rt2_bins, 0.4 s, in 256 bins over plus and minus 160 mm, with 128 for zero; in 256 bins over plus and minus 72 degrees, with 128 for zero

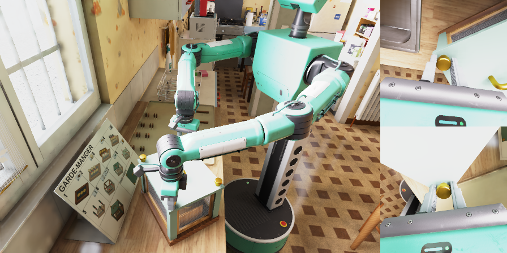R 651 90 218, 0 0 -100, 73 -68 0, 26. L 809 351 222, -1 0 -100, -49 -87 0, 26. Base. Camera 982 802 837, -37 -74 -56, -91 42 4

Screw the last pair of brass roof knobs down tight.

0 128 129 128 128 128 53 254 128 128 128 128 128 52 254 128 128 128
